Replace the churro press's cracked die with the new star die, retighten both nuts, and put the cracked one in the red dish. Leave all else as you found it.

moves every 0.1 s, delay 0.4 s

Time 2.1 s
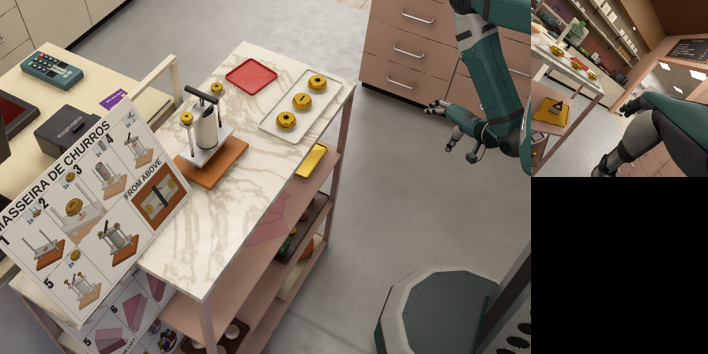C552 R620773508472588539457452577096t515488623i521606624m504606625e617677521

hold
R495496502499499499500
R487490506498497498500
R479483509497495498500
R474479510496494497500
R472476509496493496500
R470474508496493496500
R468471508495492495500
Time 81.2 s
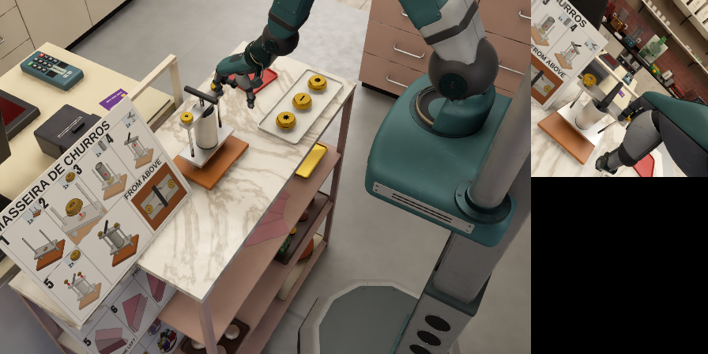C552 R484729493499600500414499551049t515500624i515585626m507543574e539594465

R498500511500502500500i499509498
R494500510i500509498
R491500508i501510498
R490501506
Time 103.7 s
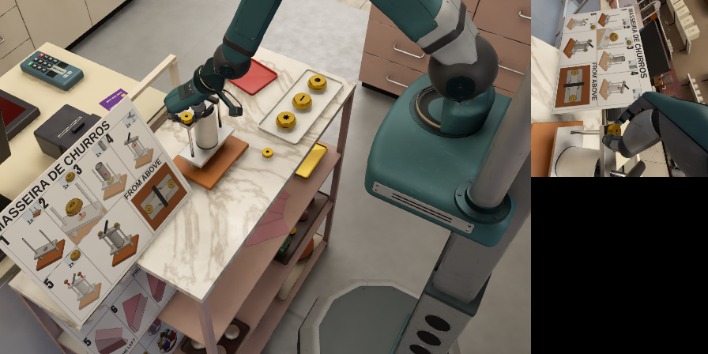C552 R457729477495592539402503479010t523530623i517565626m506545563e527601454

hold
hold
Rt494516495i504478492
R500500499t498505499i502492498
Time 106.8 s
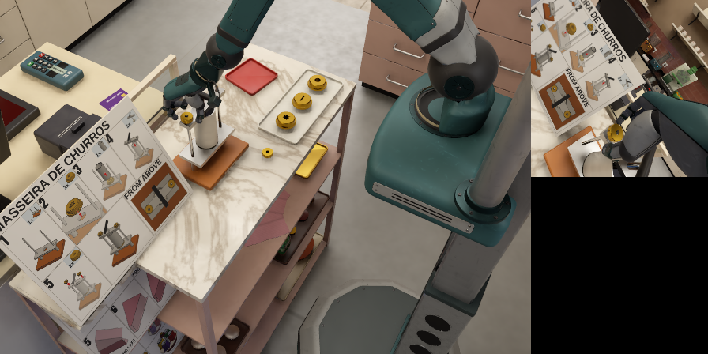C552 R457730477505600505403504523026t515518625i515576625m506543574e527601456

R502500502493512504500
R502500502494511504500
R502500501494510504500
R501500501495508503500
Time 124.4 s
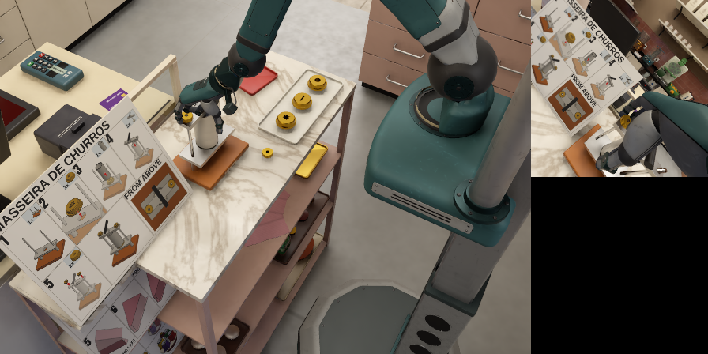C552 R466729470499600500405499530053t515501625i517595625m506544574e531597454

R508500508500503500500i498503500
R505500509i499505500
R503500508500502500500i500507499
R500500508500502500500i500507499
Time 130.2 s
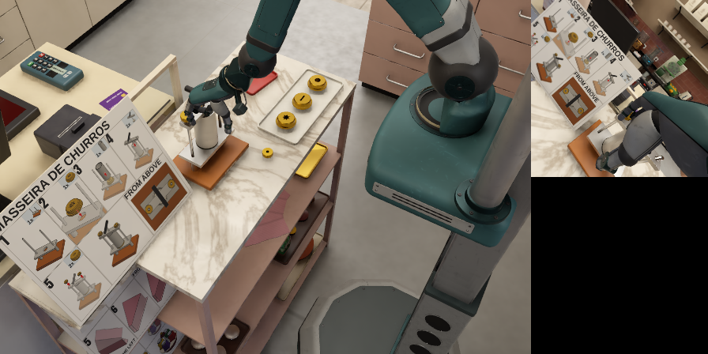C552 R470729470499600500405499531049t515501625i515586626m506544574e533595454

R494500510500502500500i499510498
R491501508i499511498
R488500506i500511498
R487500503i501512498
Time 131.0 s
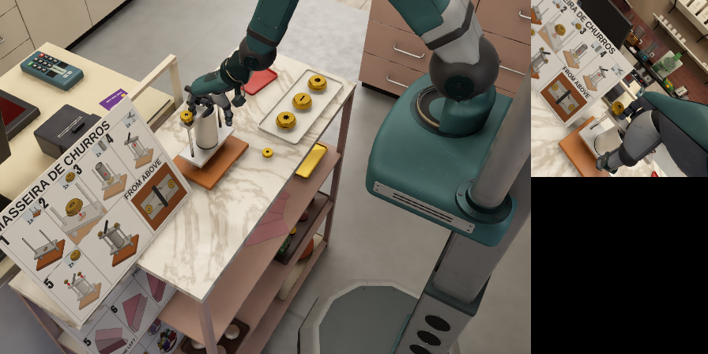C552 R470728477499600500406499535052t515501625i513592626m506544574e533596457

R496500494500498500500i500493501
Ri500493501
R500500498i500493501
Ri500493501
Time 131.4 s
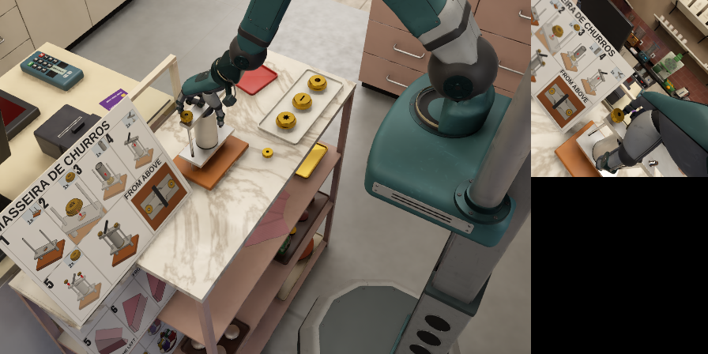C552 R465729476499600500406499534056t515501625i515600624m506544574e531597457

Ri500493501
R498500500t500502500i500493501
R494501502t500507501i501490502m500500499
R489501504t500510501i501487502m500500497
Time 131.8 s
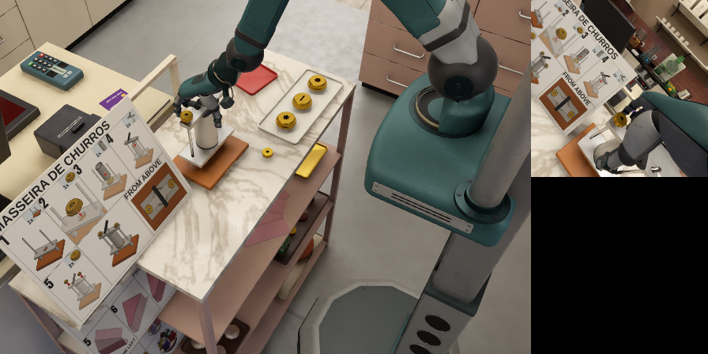C552 R464729475499600500405499533054t515501625i515597625m506544574e531597456

R486501505t500510500i501488501
R486500505t500505500i500494500m500500497
R490500504t500506499i500494499m500500497
R494499503t500500499i500501499m500500504
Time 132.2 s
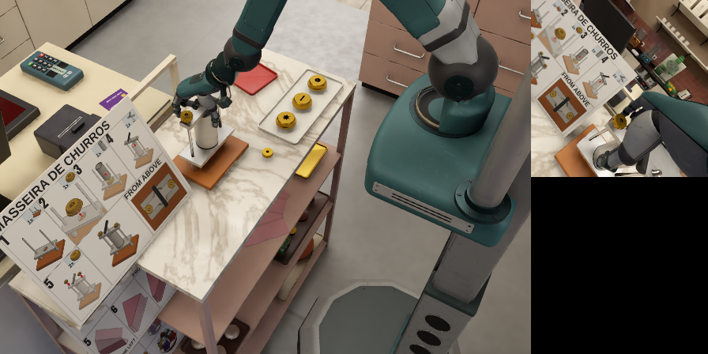C552 R462729475499600500405499533048t515504625i515591626m506544573e530598456

Rt500501499i500496499
Rt500503500i500497500
Rt500504500i500495500m500500501
Rt500505500i500495500
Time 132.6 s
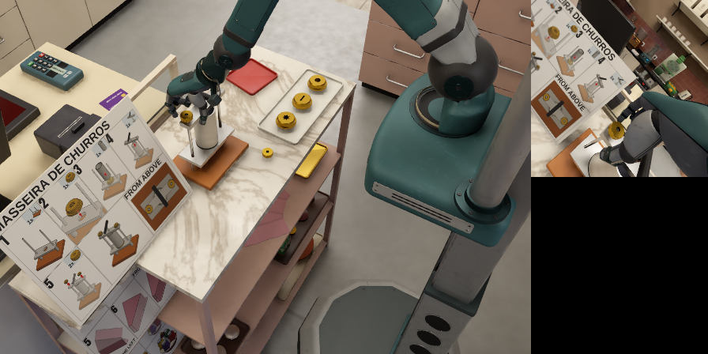C552 R458729477500600500405500533034t515513625i516580626m506544569e528600457

Rt500504500i500495500
Rt500504500i500495500
Rt500504500i500495500
Rt499504500i499495500
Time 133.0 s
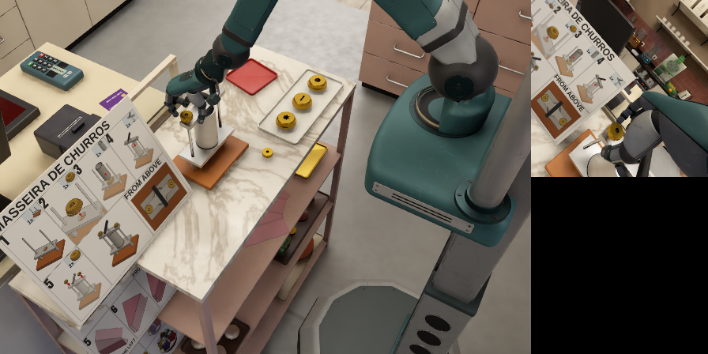C552 R457729477499600500405499533029t515516624i516576626m506544574e528600457

Rt499504500i499495500
Rt500504500i500495500
Rt500505500i500499500
Rt500505500
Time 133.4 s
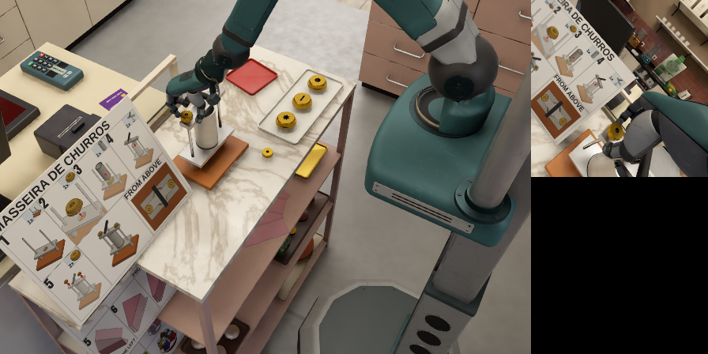C552 R457729477499600500405499533022t516520624i516571626m506544574e528600457

Rt500505500
Rt500505500
Rt500501500i500497500
R500499500t501504499i501492499m500500499
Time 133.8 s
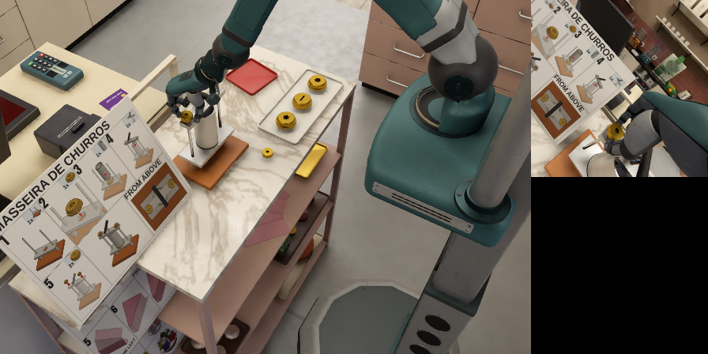C552 R457729477499600500405499533016t515525624i515568626m506544574e528600457

R500498500t501508497i502488497m500500497
R500498500t501512497i502486496
R500497500m500500497
Rt501512497m500500497
Rm500500497
Rm500500497
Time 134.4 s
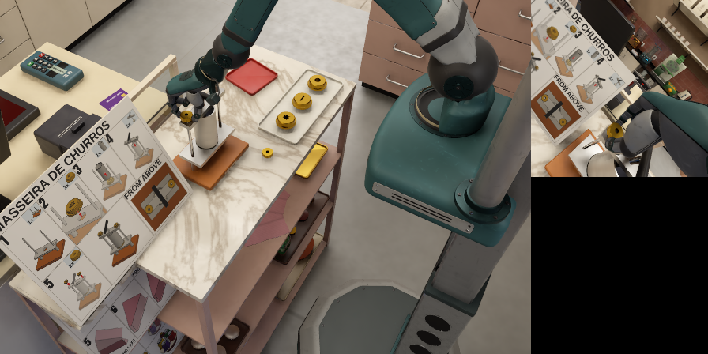C552 R457729477499600500405499533012t515528624i515567626m506544573e528600457

Rm500500497
hold
R500497499502497499500m500500497
R500497498505493499500
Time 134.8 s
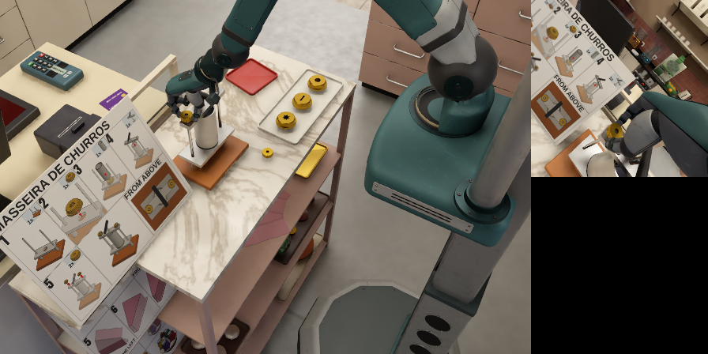C552 R457728477499600500405499533012t515528624i516566626m507544569e528600457

R500497498507490498500
R500498498508488498500m500501498
R500498497509487498500
R500498497510486499500
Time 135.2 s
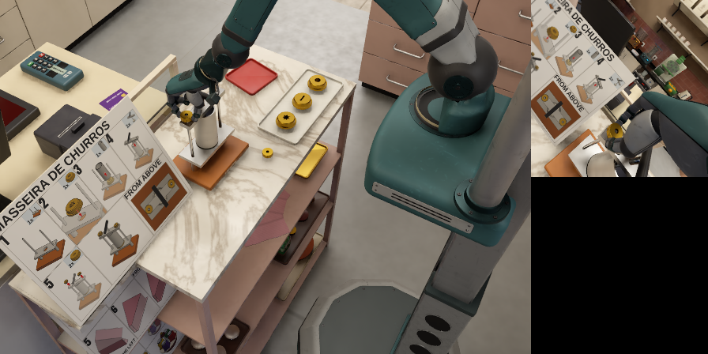C552 R457728477500600501405500531012t515528624i515566626m507544566e528600457

R501500497511486499500
R501501498511486499500
R501501498511486500500
R501501497510487500500
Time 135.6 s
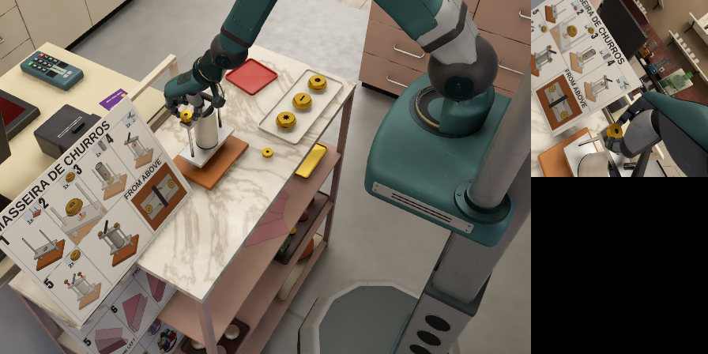C552 R457728477501599512401499516012t516528624i515566625m507545563e528600456

R501501498509489501500
R501501498509490501500
R501501498508492501500
R501500499506493501500
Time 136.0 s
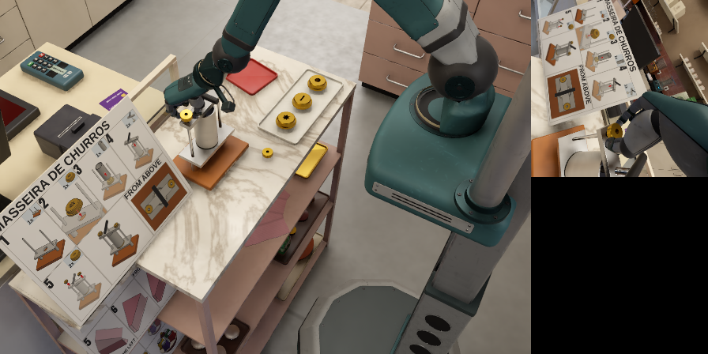C552 R457728477498596527400499495012t515528624i515566625m507545563e528600455

hold
hold
R500500500
hold
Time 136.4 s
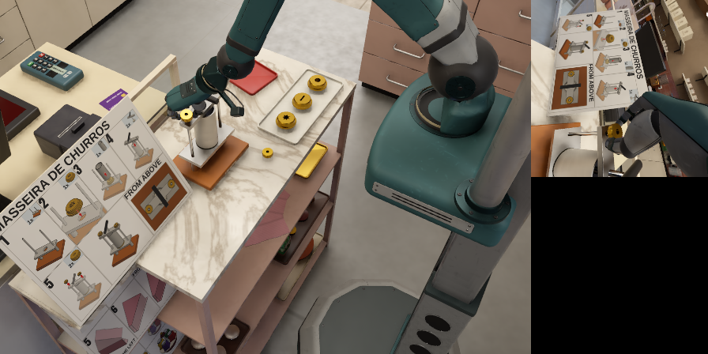C552 R457728476492592538402499481012t515528624i515566625m507545563e528600454

hold
R500498500
R500495500498502500500
R500492500497503500500
R501489500497503499500
R506487498498502499500
R512487495499501500500
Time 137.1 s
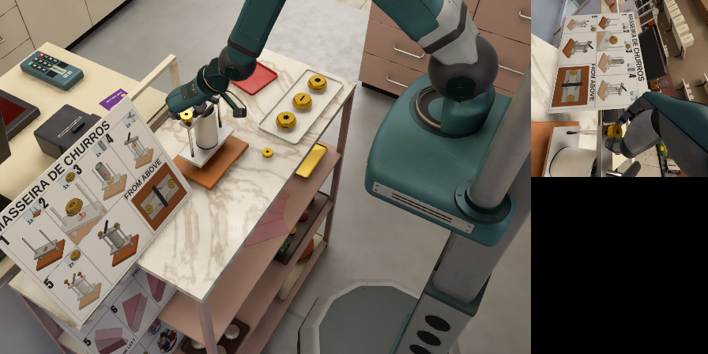C552 R457728476490591541402500478012t515528624i515566625m507545563e528600454

R521492491
R528498488500499500500
R532502488
R533506490
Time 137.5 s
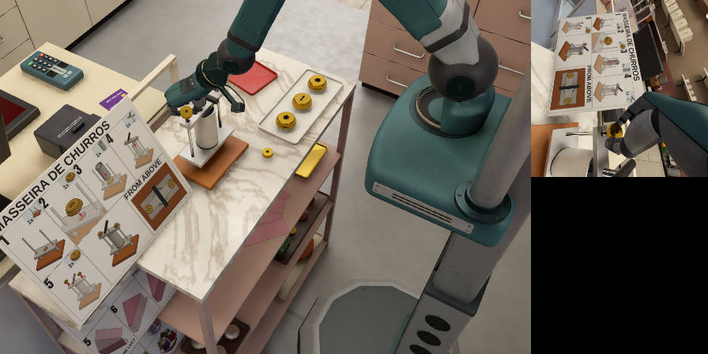C552 R458724476493592538402500481012t516528624i515566625m507545563e531597453

R534516494
R535527498500502500500
R533537502500503500500
R530541505500504499500
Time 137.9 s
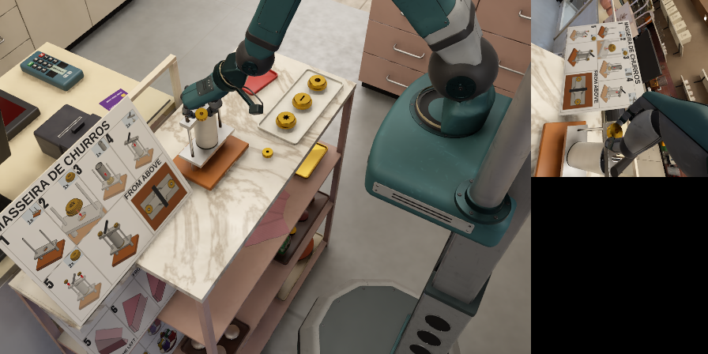C552 R468722472492592537402499481012t516528624i515566625m507545563e535592451

R526543507500504499500
R522542508500504500500
R517543509501503500500
R515544510501503500500
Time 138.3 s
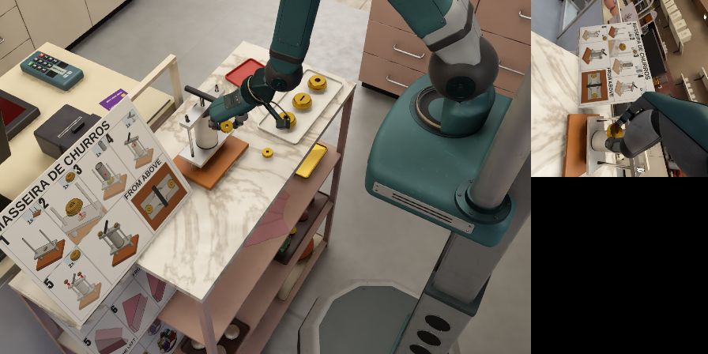C552 R482732470493592537401499483012t516528624i515566625m507545563e532596453

R511543509500503500500
R509540507500503500500
R505537504500502500500
R503534502
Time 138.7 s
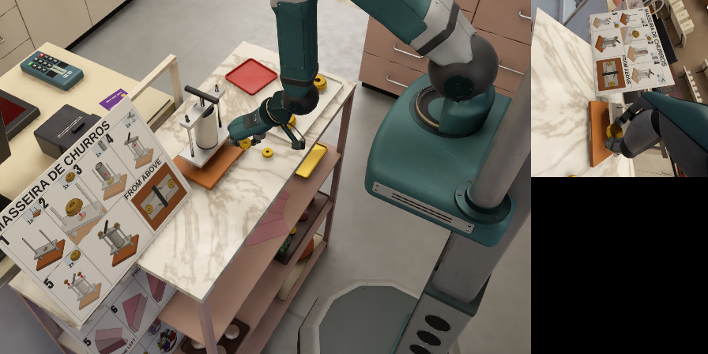C552 R491750473495592538401499488012t516528624i515566625m507545563e521611461

R500529501
R500525500
R500518500
R500511499
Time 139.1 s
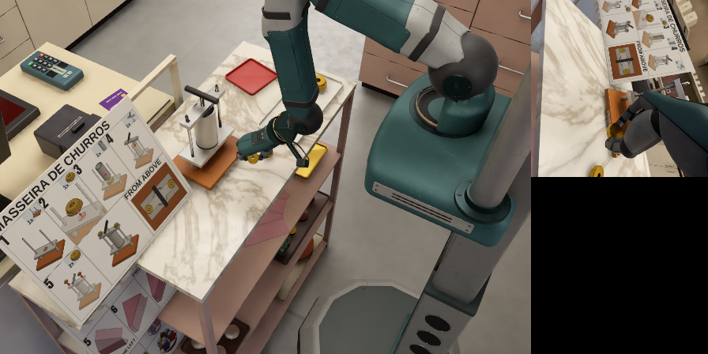C552 R495767476496592538400500492012t516528624i515566625m507545563e513629467

R500506499
R500503500
hold
hold
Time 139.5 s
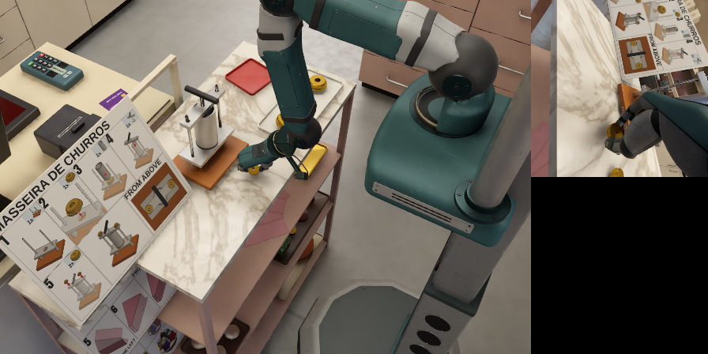C552 R495777476497592538400500492012t516528624i515566625m507545563e511640468

hold
R500500500497503500500
R500499501494507500500
R500498502492509500500
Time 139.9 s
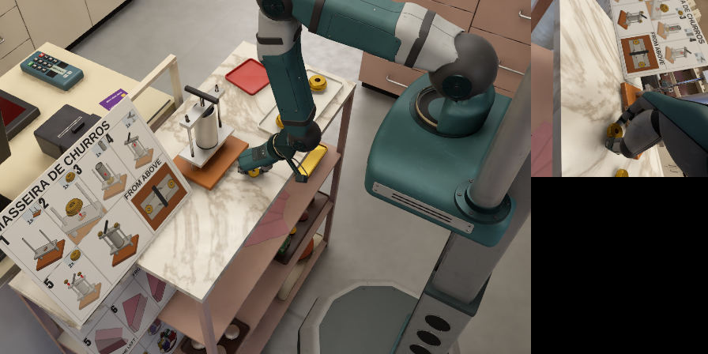C552 R495779476497592538400500492012t516528624i515566625m507545563e510642468

R500498502491511500500
R500498501490513501500
R500499501489514501500
R501500502489515501500
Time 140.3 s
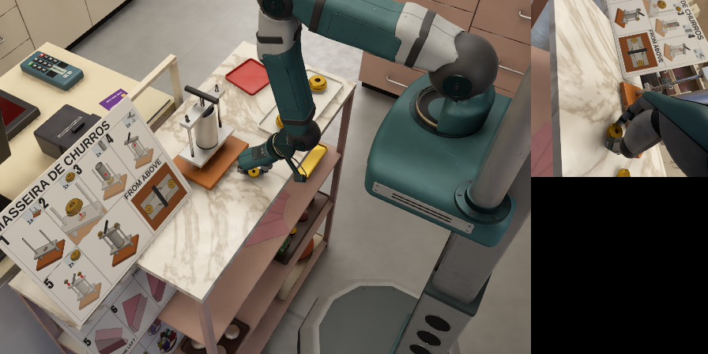C552 R495779476498594535400499496012t516528624i515566625m507545563e510641468

R500500503489516502500
R500499502490515503500
R501500502491514503500
R501500502492513503500
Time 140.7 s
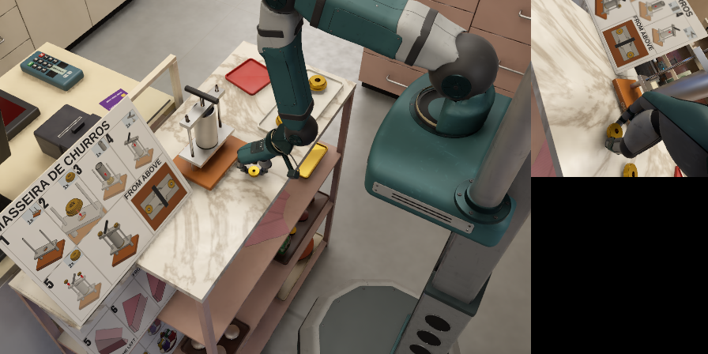C552 R495778476502598521401499514012t516528624i515566625m507545563e512639470

R501501502494510503500
R501501501496506502500
R501502501
hold
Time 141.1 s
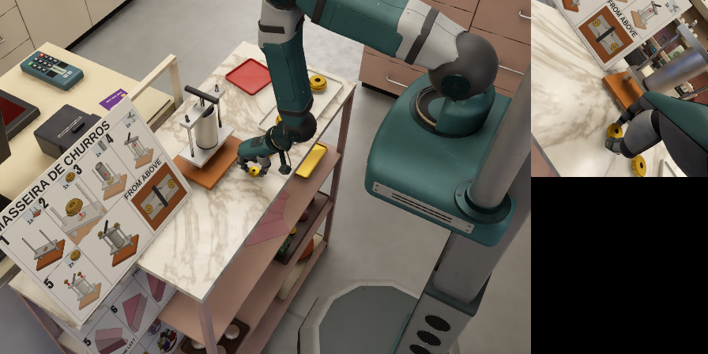C552 R495779476502600506406499535012t516528624i515566625m507545563e513638471

hold
R500500500
hold
hold
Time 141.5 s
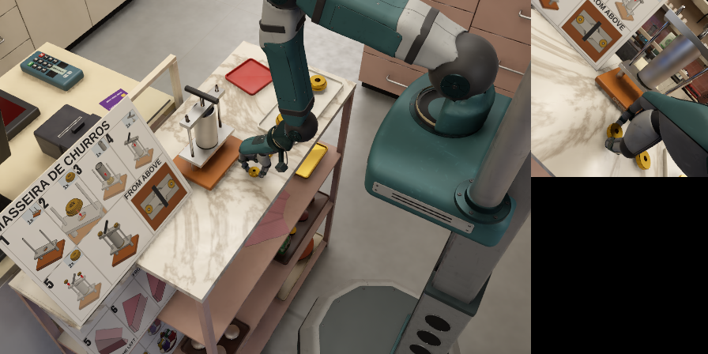C552 R495779477499600500410499544012t516528624i515566625m507545563e513639472

hold
R500501500t500510498i501491498
Rt500503499i500497499
Rt500499500i500501500
Rt500497500i500503500
Rt500495500i500505500
Rt500488500i500512500m500499505
Rt500487500i500513500m500498507
Rt500487500i500512500m500498508
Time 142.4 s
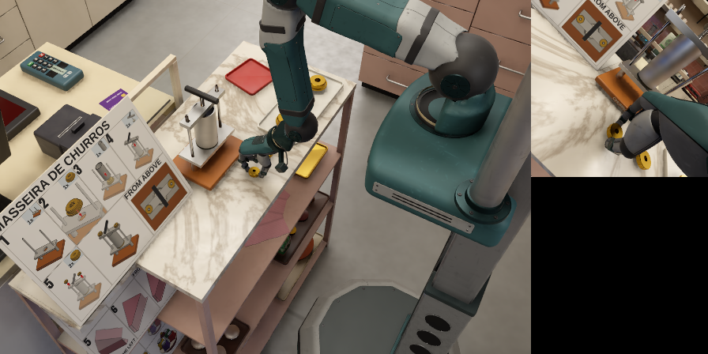C552 R495779477499600500410499544013t515527624i515567625m507545563e513639472

Ri500508499m500500506
Ri500504500m500501504
R500500500t500496499i500502500
R500495500i500497500
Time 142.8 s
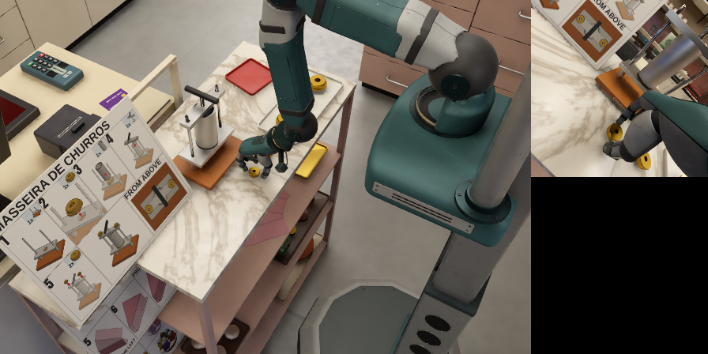C552 R495779477499600500410499544026t515518624i515576625m507544567e513639472

R500489500t500496499i500499500m500500501
R501482500500500500500t500501500
R501477500t500500501i500502500
R501474500
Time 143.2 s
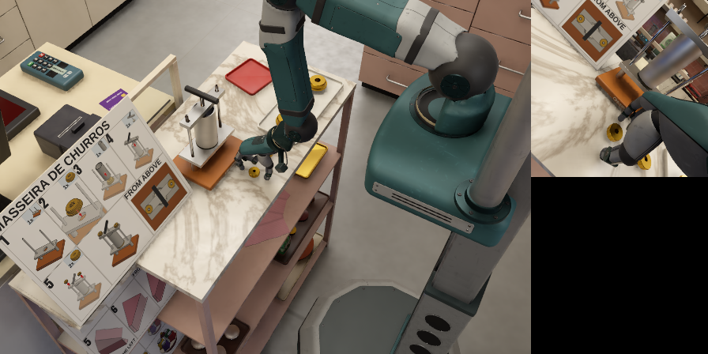C552 R495779477499600500410499544037t515511624i515584625m507544573e513639472

R500475500t500500501
R500484499
hold
R500500500
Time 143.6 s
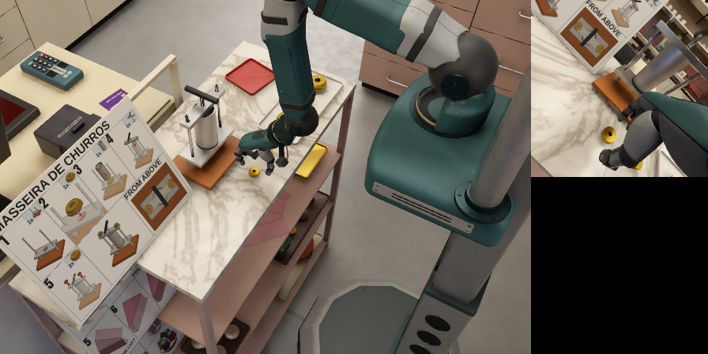C552 R496773476499600500410499544039t515509624i515583625m507544574e514633472

hold
hold
hold
Ri500502501m500500501
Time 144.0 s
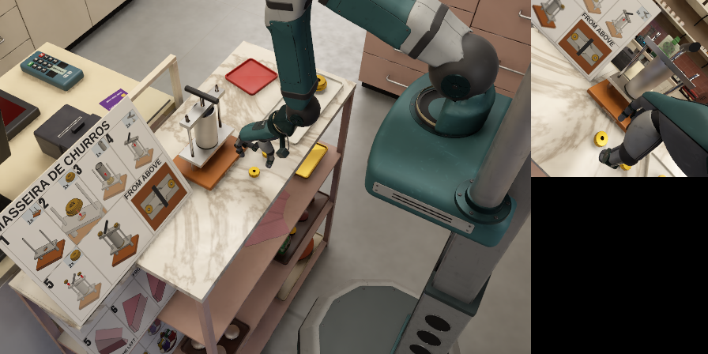C552 R496766476499600500410499544039t515509625i515584625m507544574e517626470

Rt500495500i501507501m499501511
Rt500487500i503514501m498514535
Rt500482499i505517499m498537547
Rt500483498i505515498m498558538
Rm500545517
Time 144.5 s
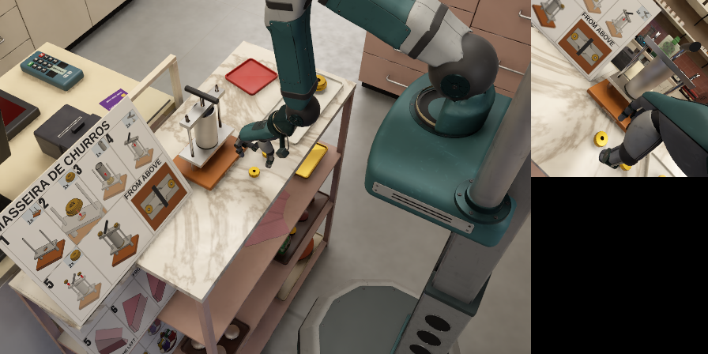C552 R496766476499600500410499544040t515509625i515585626m507544575e517626471

Rm500528502
Rm500512500
Rm500507500
hold
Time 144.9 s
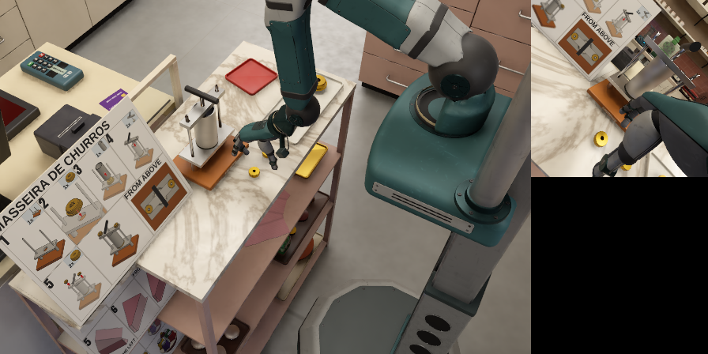C552 R496766476499600500410499544090t515490624i520604625m504587625e517626471

hold
R501491499501498498500t500503501i500497501m500498500
R501483498502495496500t500506501i500495501m500495500
R502477497503493495500
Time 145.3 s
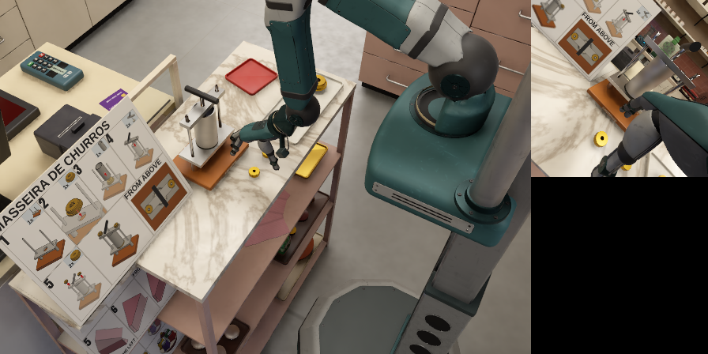C552 R496766476499600500410499544096t515488623i521606624m504606625e517626471

R502475497503492495500t500508501i500494501m500495500
R501472497503491494500i500494500m500495500
R500471497503490493500t500506500m500495500
R501470496503489493500t500505500i500496500m500495500
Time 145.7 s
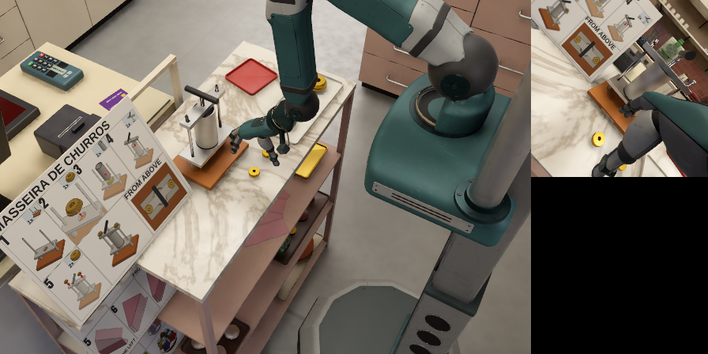C552 R496762476503600502408502540096t515492624i521602625m504603625e518622470

R501469496504488493500t500505500i500496500m500495500
R500469497504487492500t500505500i500495500m500495500
R499470497503487491500t500505500m500495500
R497469497503486491500t500505500i500496500m500495500
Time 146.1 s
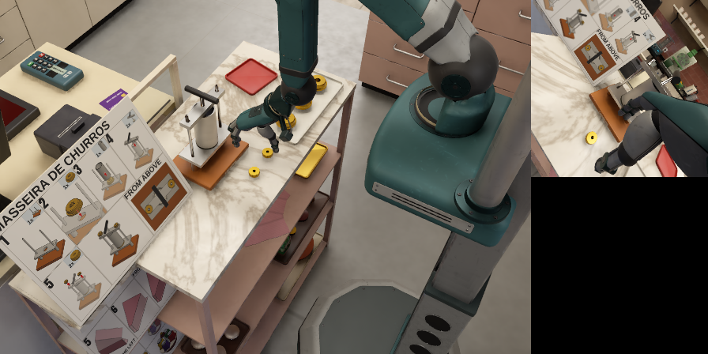C552 R497751475510599507404508527082t515499624i521595625m504597625e524609465

R496468497504485492500t500505500i500495500m500495500
R495467497504484492500i500495500m500495500
R494467497503484491500i500499500m500499500
R492468498503484491500t500507500i500496500m500498500
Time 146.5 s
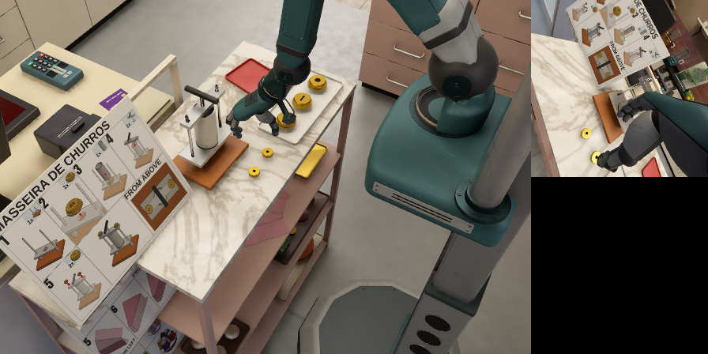C552 R497738474519597515402518510071t515505624i521590625m504591625e533597460

R490469500503483491500t499500500i500499500m500499500
R488472500503483491500t500504500i500496500m500498500
R487475500502483491500i500496500m500495500
R487482500502483491500m500495500
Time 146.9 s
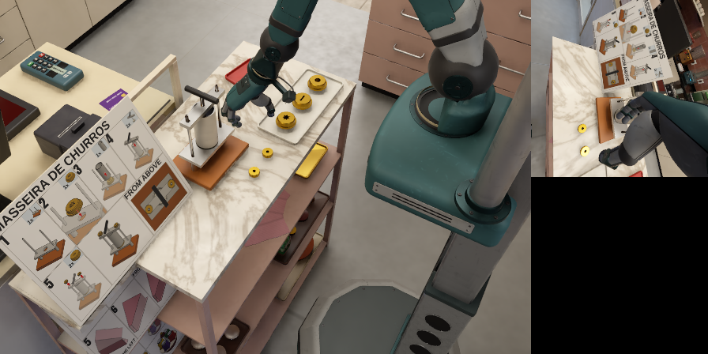C552 R495724473526593525405529489062t515509624i521586625m504587625e543587454

R487487502502484492500t500503500i500496500m500495500
R485493503501485492500t500501500i500499500m499500500
R482497504500485491500t500505500i500496500m500499500
R476500507500485491500t499500500i500499500
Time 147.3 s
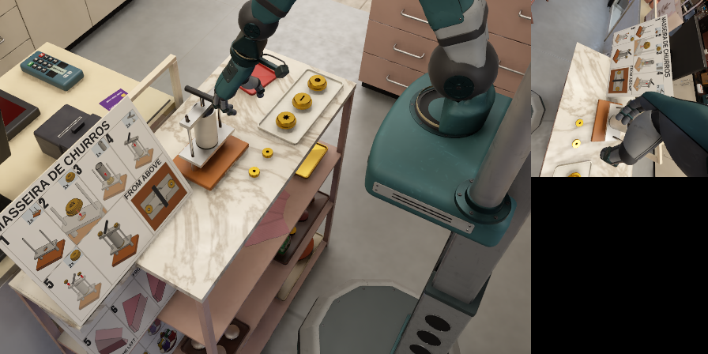C552 R491713473529589536415541468054t515513624i521581625m504583625e548584450

R471501510499486491500t500504500i500496500m500497500
R468501511499487491500t500503500i500497500m500495500
R469501511499488492500t500504500i500496500m500495500
R472501510499489494500t500499500i500499500m500498500
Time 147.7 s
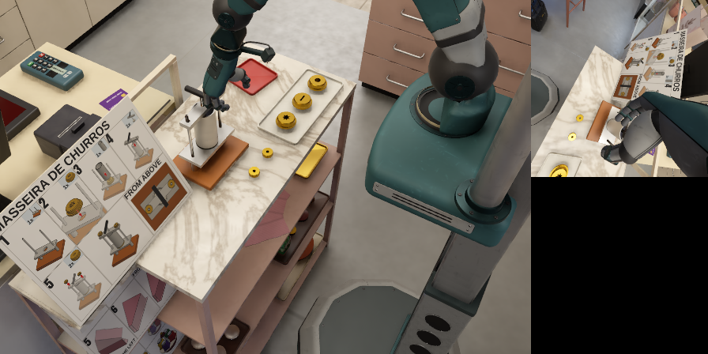C552 R484710475531584543429551451049t515516624i521578625m504581625e545586450

R476501510499491495500t500504500i500497500m500499500
R481506510499492497500t500502500i500498500m500497500
R485512509499493498500t500504500i500497500m500498500
R489517508500494498500t500501500i500499500m500497500
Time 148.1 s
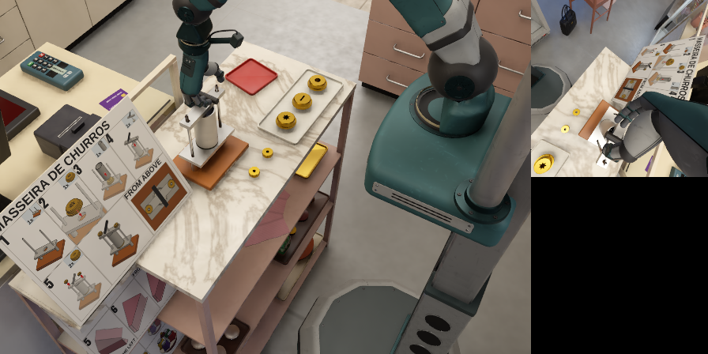C552 R472710480533581548446558439041t515519624i521574625m504576625e534594453

R491517507500495499500
R495511504500496500500m500499500
R498504501500498500500
R500500500
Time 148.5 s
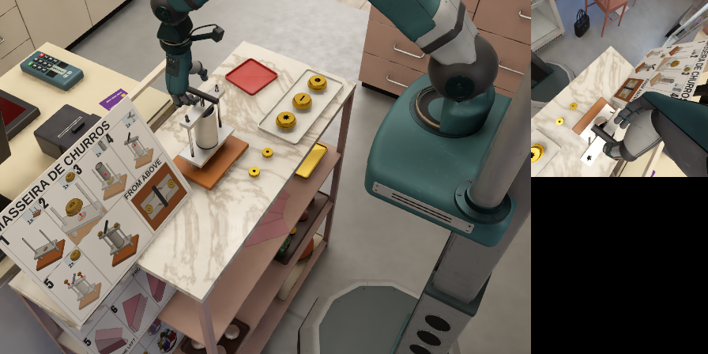C552 R464714483532580551456560433036t515521625i521572625m504574625e526602456

hold
hold
R501503502500502500500t500502500i500499500
R502506505500504500500t500501500m500499500
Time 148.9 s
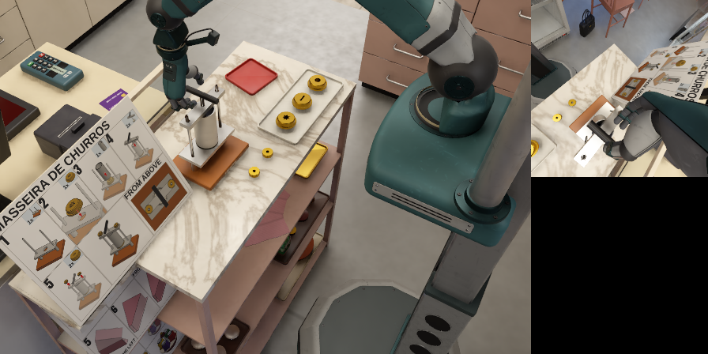C552 R462718485530580552460560431035t515521625i521572625m504572625e523606457

R503508507
R503508507
R504509506
R504509505
R504508504
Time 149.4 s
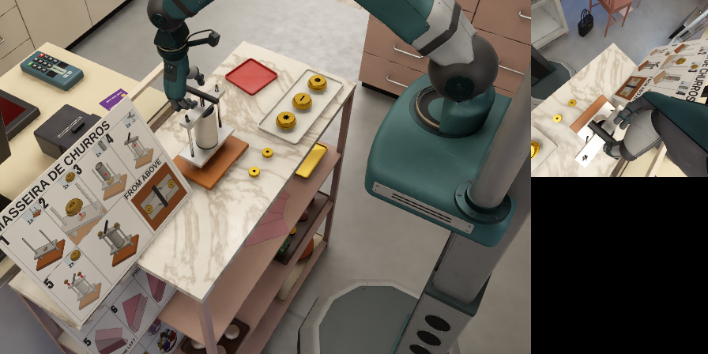C552 R463719486531580551458560432034t515522625i521571625m504572625e523607458

R502506504
hold
hold
hold
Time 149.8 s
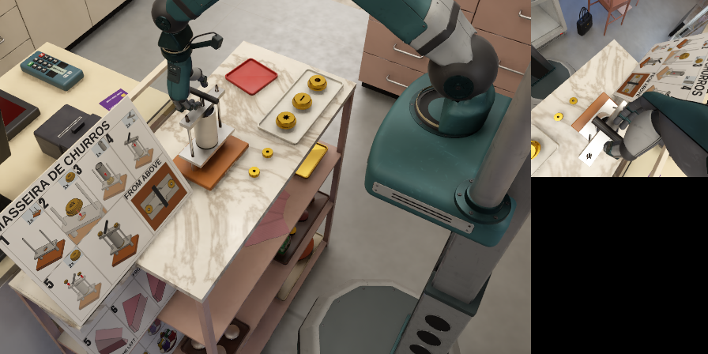C552 R464722488532580551458560432034t515522625i521571625m504571625e522609460

Rt500505500i501495500m500495500
R501500500
Rt500505500i500495500m500495500
Rt500505500i500495500m500495500
Rt500505500i500495500m500495500
